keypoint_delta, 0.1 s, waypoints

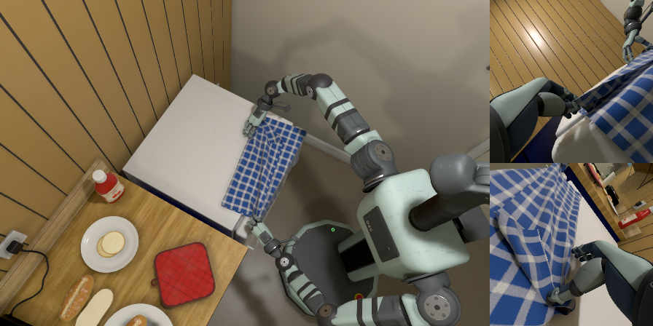R 113 1404 753, -1 100 -1, -65 -2 -76, 81, tips 14 -8 103, 18 89 104, 3 90 105, -11 90 102. L 96 1389 353, -39 62 68, 52 76 -39, 0, tips 12 -40 104, 21 -44 106, 4 -37 104, -11 -38 102. Camera 1417, 4 92 39, 100 -5 0

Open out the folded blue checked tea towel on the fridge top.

R494499501499500501500499500t497501500i500499500m500500500r500500500 L499500500503504498499497502t503483492i495516493m500503498r500499500
